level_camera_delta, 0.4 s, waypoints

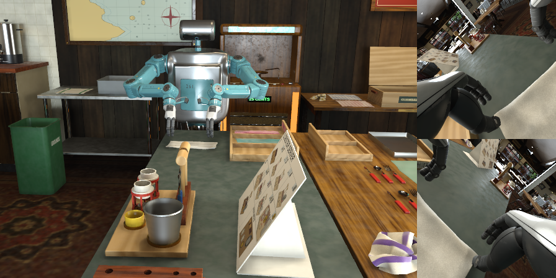R -181 523 1870, -1 100 -3, 0 -3 -100, 36, tips 15 21 124, 21 72 126, 4 72 125. L 13 523 1854, 0 100 -3, 11 3 99, 36, tips 15 -21 124, 21 -72 125, 4 -72 125. Base. Camera 601, 0 28 96, 100 -1 0

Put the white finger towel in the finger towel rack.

R500499497499500500499t500500500i500500500m500500500 L499500497499500500499t500500500i500500500m499499500
